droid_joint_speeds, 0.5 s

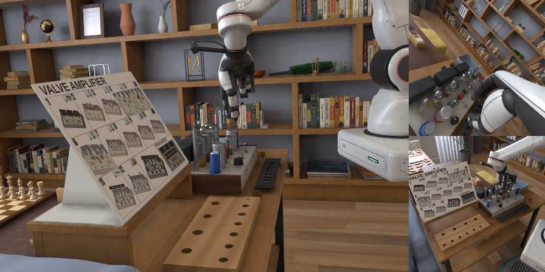R joints 5 6 119 -63 78 88, 483 -169 1000, -7 1 -100, -9 -100 -1, 34, tips 21 39 176, 34 94 178, 9 94 178, -14 57 94, -30 55 84. Torso joints 526. Base. Camera 699 1028 1178, -10 -98 -20, -99 12 -6

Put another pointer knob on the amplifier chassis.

[0.27, -0.15, 0.08, 0.09, -0.67, -0.49, 0.75, 0.000, 0.000, 0.000, 0.000, 0.000, 0.000, 0.000, 0.000, 0.000, 0.000, 0.000, 0.000, 0.000, 0.000, 0.000, 0.000, 0.000, 0.000, 0.000]
